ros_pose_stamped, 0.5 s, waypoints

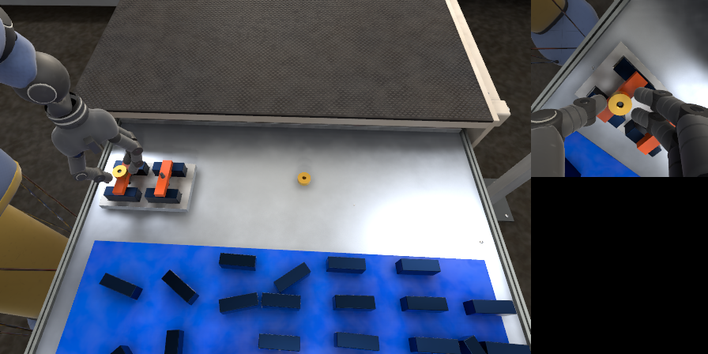R 432 191 85, 0 0 -100, 66 75 1, 34, tips 0 -29 176, 15 28 178, -15 27 178. Base. Camera 848 -98 670, -12 49 -86, 98 20 -3
pose: {position: {x: 0.4320, y: 0.1906, z: 0.0853}, orientation: {x: 0.355, y: 0.935, z: 0.003, w: 0.000}}
gripper: {position: 0.0337}
thumb: {thumb_x: 0.0000, thumb_y: -0.0285, thumb_z: 0.1764}
index: {index_x: 0.0152, index_y: 0.0281, index_z: 0.1777}
middle: {middle_x: -0.0152, middle_y: 0.0273, middle_z: 0.1779}
base: {forward: 0.0000, left: 0.0000, turn_left: 0.000}

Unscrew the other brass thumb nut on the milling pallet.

pose: {position: {x: 0.4327, y: 0.1897, z: 0.0832}, orientation: {x: 0.356, y: 0.934, z: 0.005, w: 0.000}}
gripper: {position: 0.0046}
thumb: {thumb_x: 0.0000, thumb_y: 0.0064, thumb_z: 0.1623}
index: {index_x: 0.0152, index_y: -0.0011, index_z: 0.1684}
middle: {middle_x: -0.0152, middle_y: -0.0010, middle_z: 0.1688}
